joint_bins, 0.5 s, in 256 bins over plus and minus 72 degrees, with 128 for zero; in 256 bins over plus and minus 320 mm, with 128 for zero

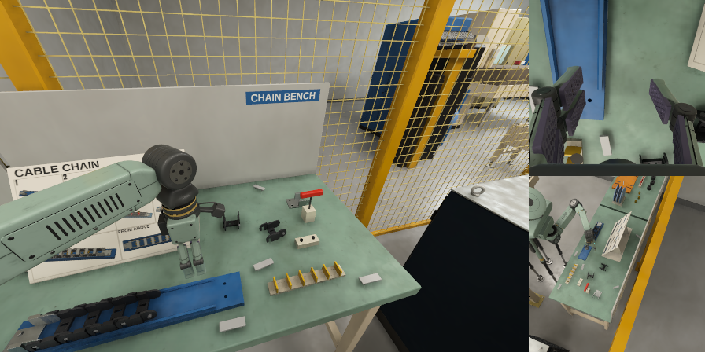R joints -72 111 71 125 62 93 35, 581 26 91, -1 1 -100, 100 -3 -1, 68. Torso joints 609. Base. Head -20 31. Camera 241 -30 501, 80 -29 -52, -34 -94 0

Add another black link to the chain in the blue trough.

171 126 136 112 135 129 96 145 128 128 128 128 128 128
